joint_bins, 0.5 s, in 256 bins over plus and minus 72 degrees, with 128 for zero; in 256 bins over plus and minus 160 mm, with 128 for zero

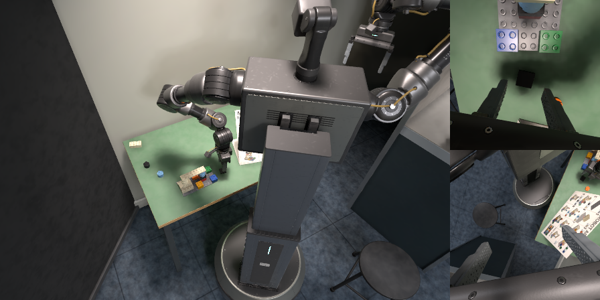R joints 144 42 -88 136 -72 66 -143, 266 -216 1426, -21 6 -98, 30 95 0, 110. L joints 39 45 -105 112 -47 -51 79, 223 273 799, 0 0 -100, 88 47 0, 54. Torso joints 929. Base. Camera -716 118 2022, 64 10 -76, 16 -99 1

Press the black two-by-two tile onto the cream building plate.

128 128 128 128 128 128 128 255 127 127 128 125 131 129 125 125 128 128 128 128
